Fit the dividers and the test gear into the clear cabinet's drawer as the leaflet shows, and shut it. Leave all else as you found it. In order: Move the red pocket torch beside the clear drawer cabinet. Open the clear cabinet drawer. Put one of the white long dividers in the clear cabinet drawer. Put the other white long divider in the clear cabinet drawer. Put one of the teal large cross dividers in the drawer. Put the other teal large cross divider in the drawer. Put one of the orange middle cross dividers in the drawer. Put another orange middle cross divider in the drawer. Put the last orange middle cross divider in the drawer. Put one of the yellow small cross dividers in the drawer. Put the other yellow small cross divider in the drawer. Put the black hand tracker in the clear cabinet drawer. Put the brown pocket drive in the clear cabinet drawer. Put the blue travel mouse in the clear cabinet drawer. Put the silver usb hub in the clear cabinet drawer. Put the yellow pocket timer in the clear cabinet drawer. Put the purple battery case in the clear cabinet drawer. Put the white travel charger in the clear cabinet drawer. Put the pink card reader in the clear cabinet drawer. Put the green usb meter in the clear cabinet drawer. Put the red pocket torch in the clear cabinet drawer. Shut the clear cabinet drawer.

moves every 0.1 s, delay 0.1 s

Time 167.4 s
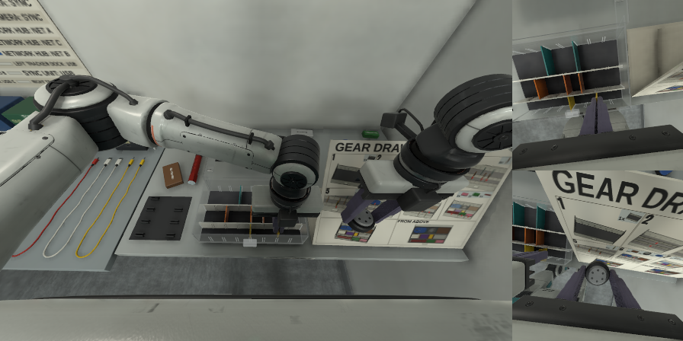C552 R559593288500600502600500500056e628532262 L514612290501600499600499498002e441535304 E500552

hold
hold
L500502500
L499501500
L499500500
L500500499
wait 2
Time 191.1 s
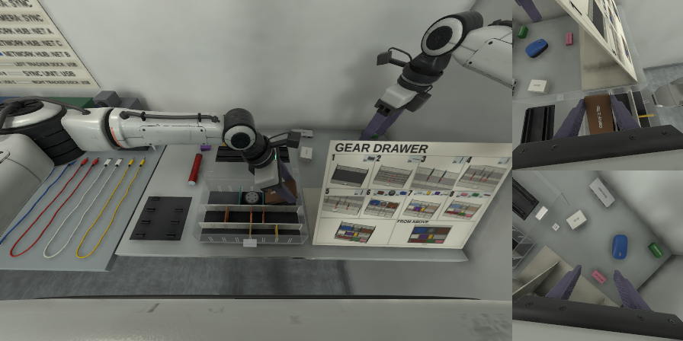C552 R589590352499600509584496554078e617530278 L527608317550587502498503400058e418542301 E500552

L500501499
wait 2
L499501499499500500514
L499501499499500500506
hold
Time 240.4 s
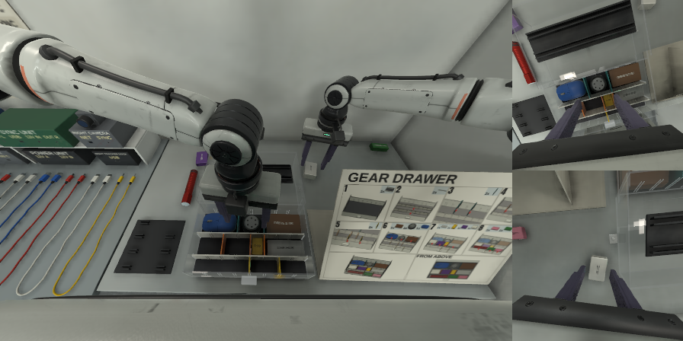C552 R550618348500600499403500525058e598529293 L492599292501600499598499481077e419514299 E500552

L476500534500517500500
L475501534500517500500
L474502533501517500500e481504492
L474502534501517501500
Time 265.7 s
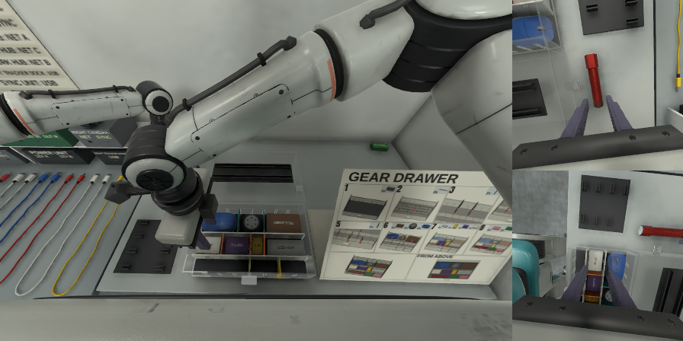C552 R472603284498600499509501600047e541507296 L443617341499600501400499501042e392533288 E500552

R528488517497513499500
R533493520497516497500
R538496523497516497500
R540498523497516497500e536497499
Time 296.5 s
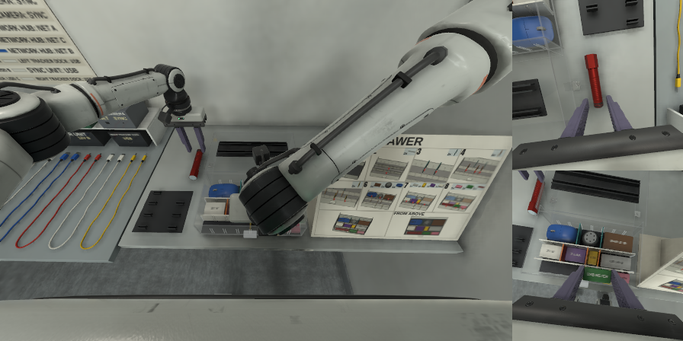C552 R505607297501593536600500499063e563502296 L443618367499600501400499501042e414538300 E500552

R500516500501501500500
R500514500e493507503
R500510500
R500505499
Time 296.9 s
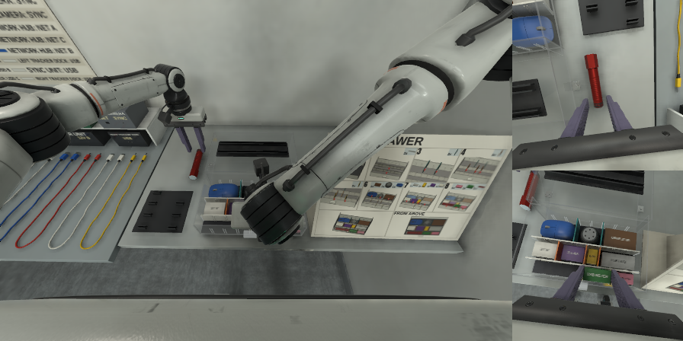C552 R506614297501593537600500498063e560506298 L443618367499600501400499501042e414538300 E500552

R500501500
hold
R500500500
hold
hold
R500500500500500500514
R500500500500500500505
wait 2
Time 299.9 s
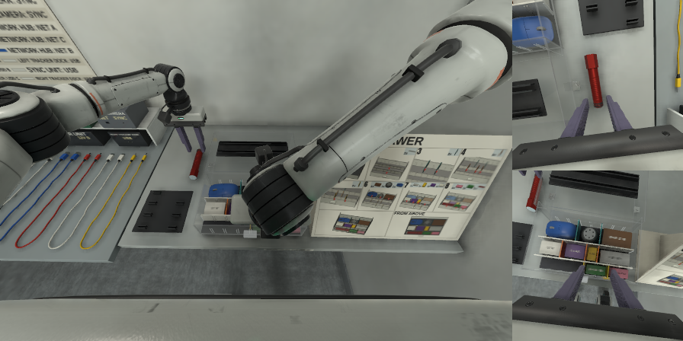C552 R507605293501595531600500498062e565501296 L443618367499600501400499501042e414538300 E500552

R506497477486500500500
R507498477486500500494
R507497478487500501500
R504498486492500500494
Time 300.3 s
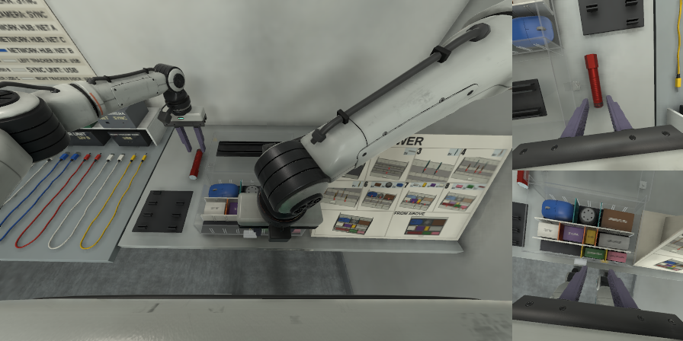C552 R509603285500599514600500499050e573503296 L443618367499600501400499501042e414538300 E500552

hold
R500500500499500500494 L500500500
hold
R500500500500500500494
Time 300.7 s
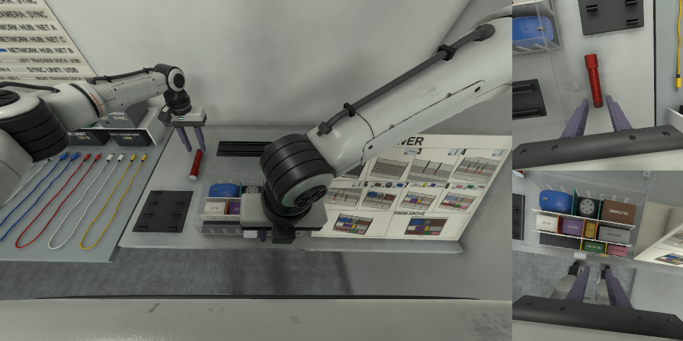C552 R510603281500600506600500499038e576504296 L443618367499600501400499501042e414538300 E500552

R500501500
R500500501500500500494
R500500500 L500501499
R500500500500500500494 L500504491
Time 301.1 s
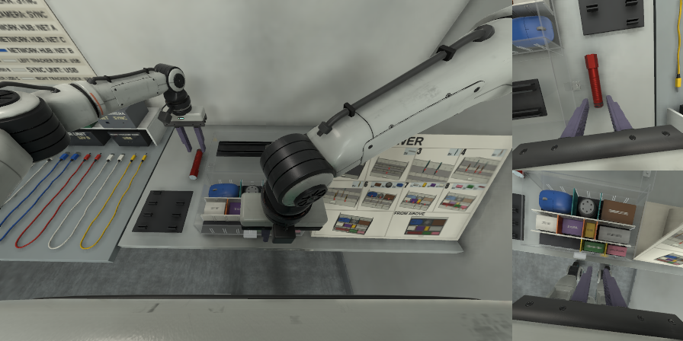C552 R510603281500600506600500499026e576504296 L443618367499600501400499501042e414538300 E500552

L499509480
R500500500500500500494 L499511476
L500512478
R500500500500500500495 L501512484
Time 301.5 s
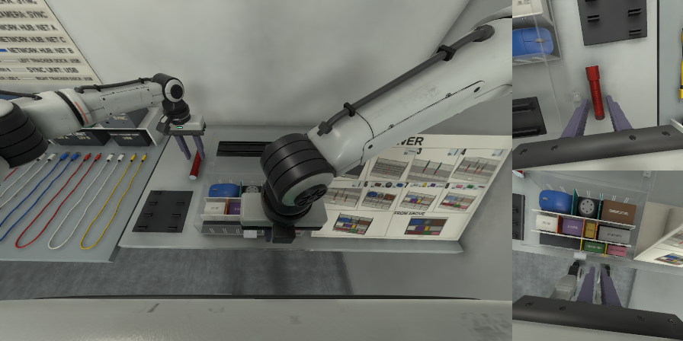C552 R510603281500600506600500499014e576504296 L443621359499600501400499501042e407538297 E500552

L500513491
R500500500501500500497 L500509496
hold
R500500500500500500500
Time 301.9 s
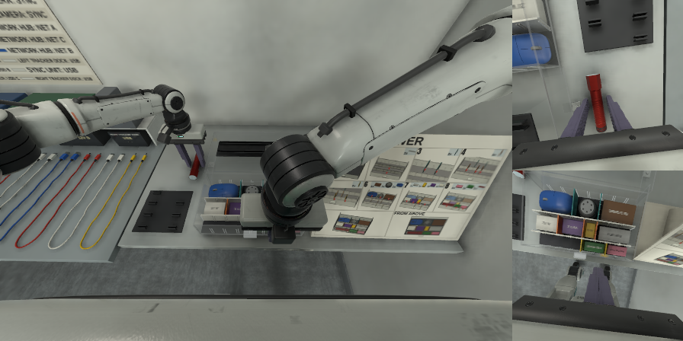C552 R510603281500600507600501499000e576504296 L443626355499600501400499501042e403540295 E500552

hold
hold
L500500500500500500493
hold
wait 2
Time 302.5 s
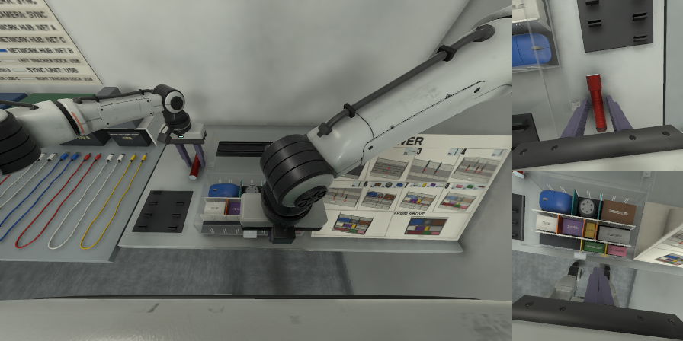C552 R510603281500600507600501499000e576504296 L443626355499600501400499501042e403540295 E500552

hold
L500500500500500500493
hold
L500500500500500500493
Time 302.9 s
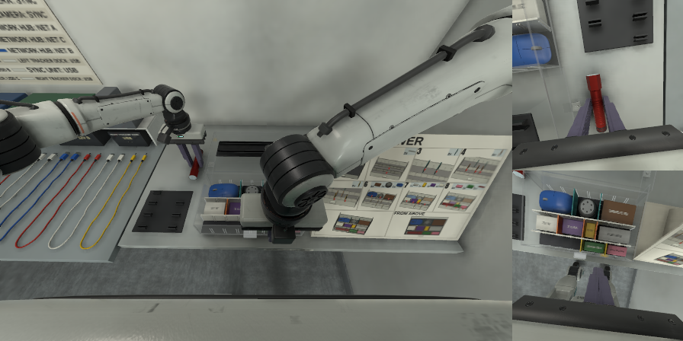C552 R510603281500600507600501499000e576504296 L443626355499600501400499501028e403540295 E500552

hold
L500500500500500500493
hold
L500500500500500500493
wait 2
L501489500
L501478500e498486500
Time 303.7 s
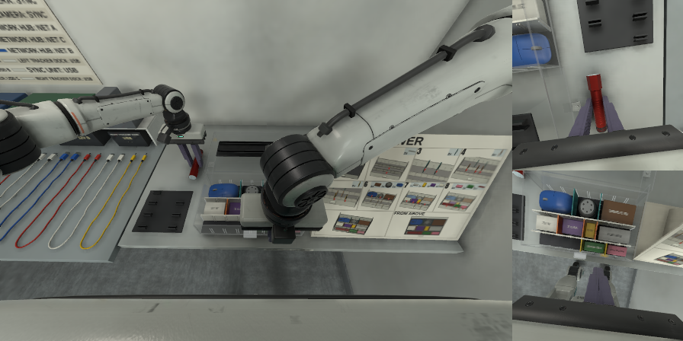C552 R510603281500600507600501499000e576504296 L443626355499600501400499501025e403540295 E500552

L500473501
L500473499
L502470493500496500500
L503467486500492500500
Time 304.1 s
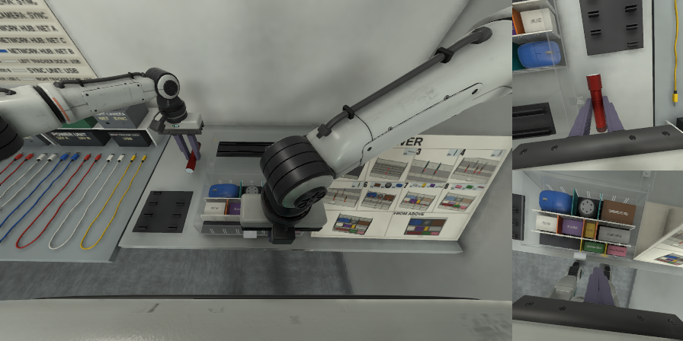C552 R510603281500600507600500499000e576504296 L443614355499600501400499500025e402535294 E500552

L503469483499491500500
L505473483499491500500
L507479482497488502500e499486498
L509485480495486503500
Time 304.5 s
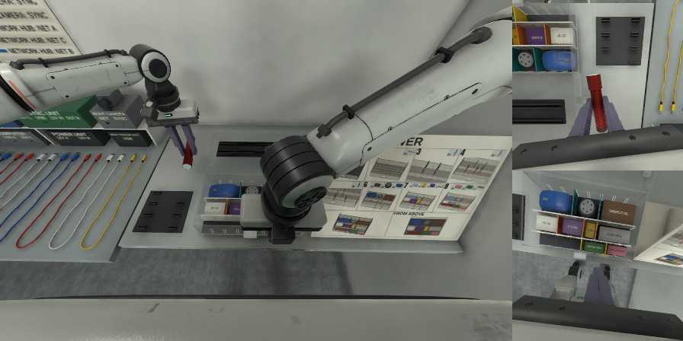C552 R510603281500600507600500499000e576504296 L445602349499600501401499488025e397529291 E500552

L511490480494485504500
L512494480494484504500
L513496480494484504500
L514495480494485504500
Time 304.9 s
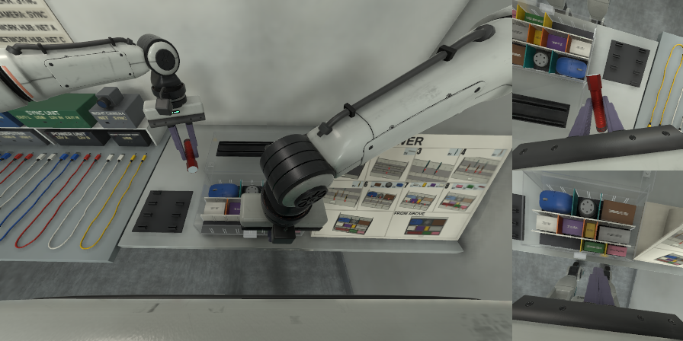C552 R510603281500600507600501499000e576504296 L450597339494599491408491463025e400525292 E500552

L513494480494485504500
L512494480495484504500e508494504
L512495480495484504500
L513496480494485504500
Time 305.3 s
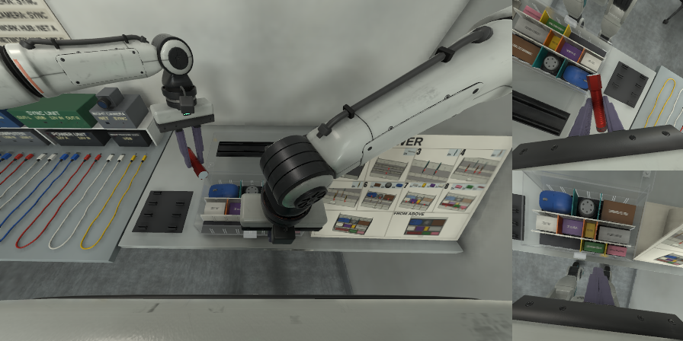C552 R510603281500600507600500499000e576505296 L456595330491598481420481443025e403524294 E500552

L514496480494485504500
L513495480494484504500
L513494480494484504500
L514494480494484504500e506496502
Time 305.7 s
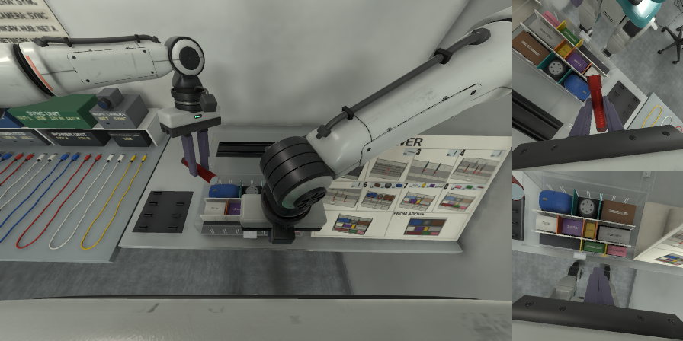C552 R510603281500600507600500499000e576504296 L462593322490595471437471427025e407523296 E500552

L514494480495485504500
L514494481495485504500
L513494481494484503500
L513495480494484503500
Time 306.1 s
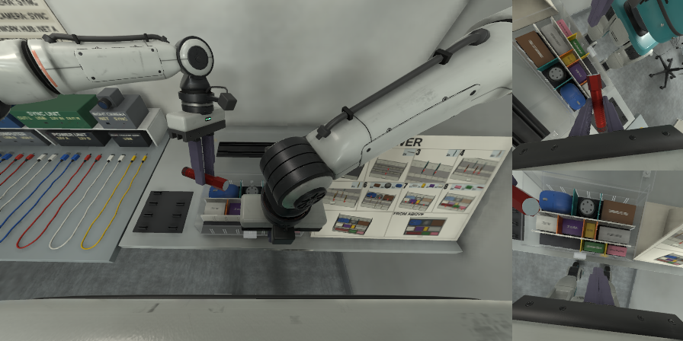C552 R510604281500600507600500499000e576504296 L468591313493592461458462418025e409522297 E500552

L513497481494485504500
L513501482494485504500e503499501
L512508483495488504500
L510514484495492504500
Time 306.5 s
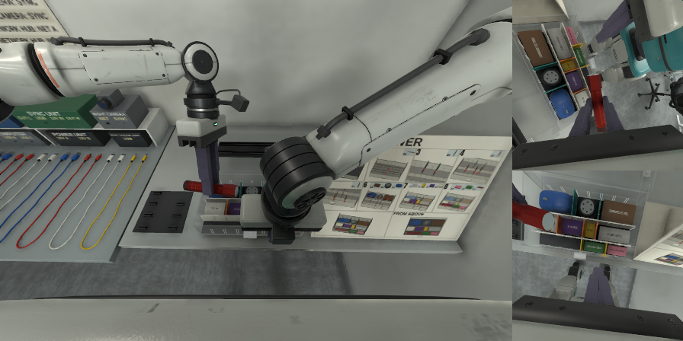C552 R510603281500600507600500499000e576504296 L474591305498588452481453414025e410522297 E500552

L508519484495494504500
L508522485495494503500
L507523486495493503500
L507522488495494504500
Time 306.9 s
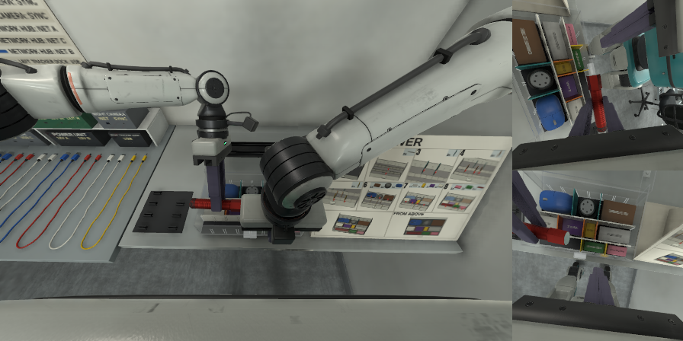C552 R510603281500600507600501499000e576504296 L477600298498584445492445417025e412527299 E500552

L504513492497497502500
L502504498499499500500
hold
L500499500
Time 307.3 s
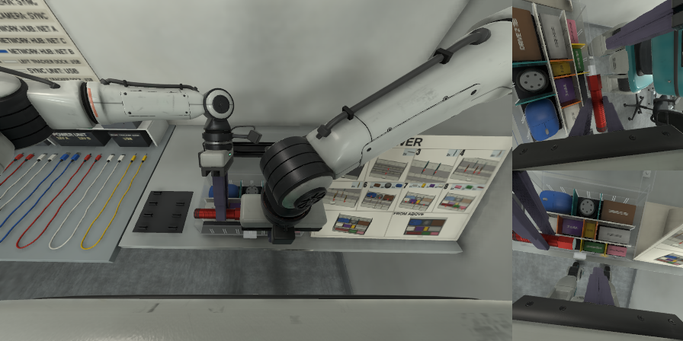C552 R510603281500600507600500499000e576504296 L479605296498581442497442419025e414531300 E500552

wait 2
L499504500
L499508499500499501500
L500510498e503501501
L501510498
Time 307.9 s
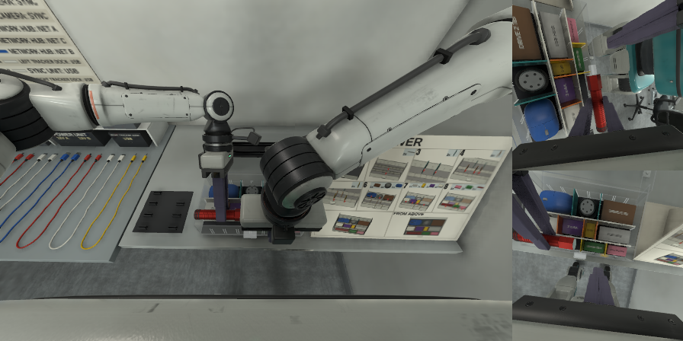C552 R510603281500600507600500499000e576504296 L479606295498581442498442419025e414532300 E500552

L501510499
L500509500
L500506500
L500502500
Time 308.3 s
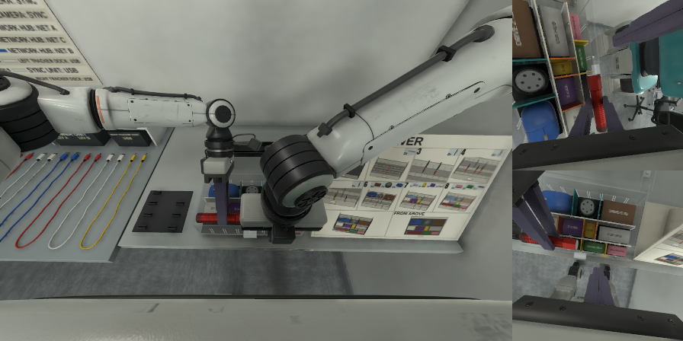C552 R510603281500600507600501499000e576504296 L479610295498581442499442419025e415533300 E500552

hold
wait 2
L500500500500500500515
L500500500500500500506
hold
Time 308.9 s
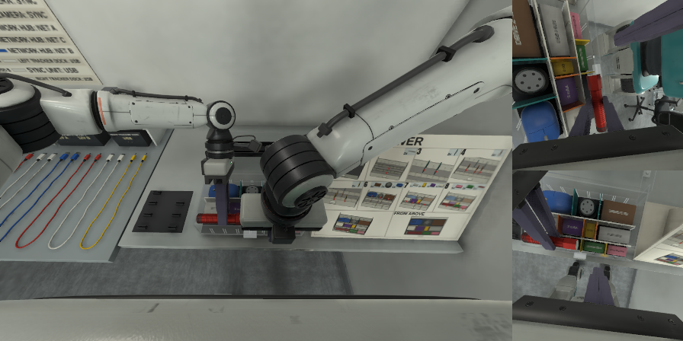C552 R510603281500600507600501499000e576504296 L479611295498581442499442419025e415533300 E500552

hold
hold
hold
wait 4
L500491503
